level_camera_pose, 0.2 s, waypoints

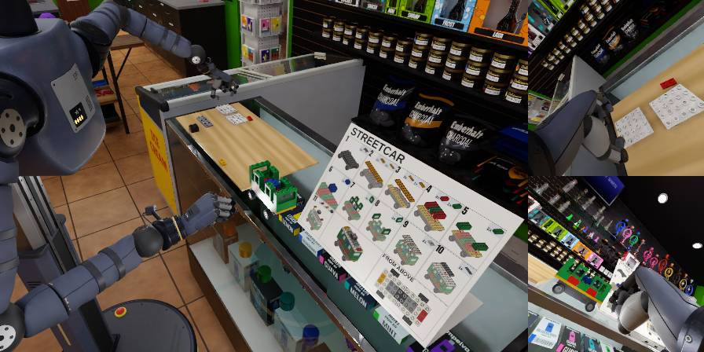R -77 602 697, 77 50 39, 45 -87 23, 0, tips 21 44 80, 18 47 124, 6 43 74, -10 40 66, -22 39 60. L -166 612 1443, 0 100 0, -84 0 -54, 34, tips 15 -13 109, 15 -80 110, 6 -43 74, -9 -40 66, -21 -39 60. Base. Camera 674, 0 58 82, 100 0 0
R481650424577550539545413523000t500500500i500500500m500500500r500500500l500500500 L459653611500600500416500446034t500500500i500500500m500500500r500500500l500500500 B500500500

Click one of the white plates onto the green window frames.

Rt500501500i500499500 L458656611500600500416500446034i500499500m500500499l500500499
